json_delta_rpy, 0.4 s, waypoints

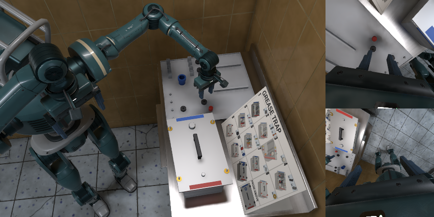R 351 29 562, 0 0 -100, 0 -100 0, 110. L 336 563 146, 1 -1 -100, -18 -98 1, 43. Base. Camera 794 -47 1144, -45 34 -83, 69 72 -7

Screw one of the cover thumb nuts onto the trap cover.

{"right": {"position": {"x": 0.2, "y": 0.0, "z": -0.1}}, "left": {"position": {"x": -0.5, "y": 26.7, "z": -65.2}, "rotation": {"roll": 0.3, "pitch": 0.2, "yaw": 4.1}}, "base": {"forward": 0.2, "left": 0.1, "turn_left": 0.0}}
